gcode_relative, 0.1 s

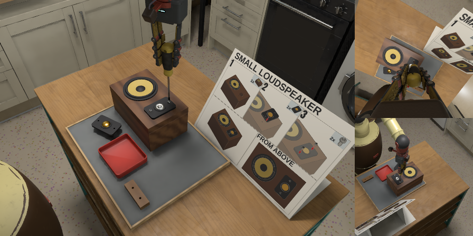R 626 -153 303, 0 0 -100, 28 -96 0, 30. Camera 120 -608 803, 52 43 -74, 64 -77 0

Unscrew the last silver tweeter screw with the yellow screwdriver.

G91 G1 X0.8 Y-0.9 Z0.2 A-0.1 B0.0 C-12.0 S21.3
